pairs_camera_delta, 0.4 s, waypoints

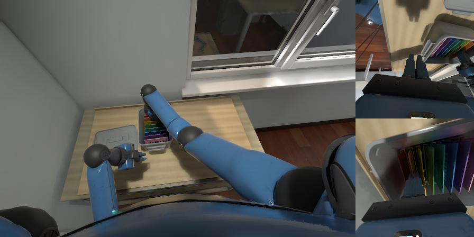R -136 -4 890, 1 54 84, 12 83 -54, 1. L -160 174 666, 43 25 87, -20 -91 36, 9. Base. Camera 854, 0 -54 -84

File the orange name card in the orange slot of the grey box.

R: position x=+2 y=+8 z=+11 rotation rx=+0.0 ry=+1.3 rz=+2.0 grip=+8 | L: position x=+0 y=+0 z=+0 grip=+1 | base forward=+0 left=+0 turn_left=+0.0
